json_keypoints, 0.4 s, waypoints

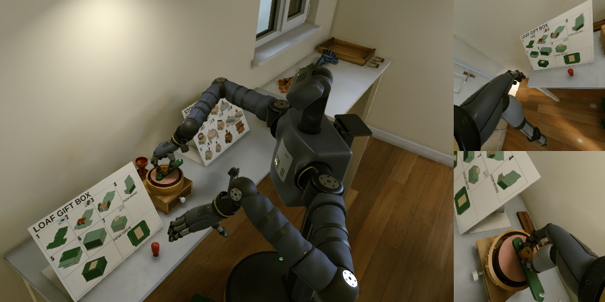R 540 -222 963, 0 0 -100, 100 -9 0, 24, tips 12 27 125, 25 64 125, 7 68 126, -10 43 56, -22 42 51. L 455 285 1137, 0 0 -100, -98 18 0, 96, tips 15 28 114, 21 -121 114, 4 -122 115, -13 -122 112, -29 -118 91. Base. Camera 545 941 1954, -18 -77 -61, -98 17 7
{"right": {"points": [539.4, -222.1, 1082.6, 517.9, -220.1, 962.6, 561.7, -224.0, 962.7], "thumb": [12.1, 26.8, 124.9], "index": [24.9, 63.7, 125.4], "middle": [6.8, 67.9, 125.8], "ring": [-10.4, 43.2, 55.7], "little": [-22.0, 41.7, 50.6]}, "left": {"points": [454.4, 284.9, 1257.4, 397.6, 295.2, 1137.2, 511.7, 274.3, 1137.5], "thumb": [15.3, 27.6, 114.1], "index": [20.7, -121.4, 114.2], "middle": [4.2, -121.7, 115.4], "ring": [-12.8, -121.7, 111.9], "little": [-28.6, -118.0, 91.1]}, "base": [0.0, 0.0, 0.000]}

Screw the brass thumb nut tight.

{"right": {"points": [539.7, -223.4, 1082.3, 510.8, -221.1, 962.3, 568.5, -226.6, 962.3], "thumb": [13.6, 19.5, 124.3], "index": [24.4, 72.2, 125.3], "middle": [6.8, 73.4, 125.7], "ring": [-9.9, 40.5, 60.4], "little": [-22.1, 40.6, 54.2]}, "left": {"points": [454.3, 284.5, 1257.4, 397.6, 294.9, 1137.3, 511.6, 273.9, 1137.6], "thumb": [15.2, 27.4, 114.2], "index": [21.0, -121.6, 114.1], "middle": [4.2, -121.6, 115.4], "ring": [-12.9, -121.9, 111.8], "little": [-28.5, -118.1, 91.9]}}
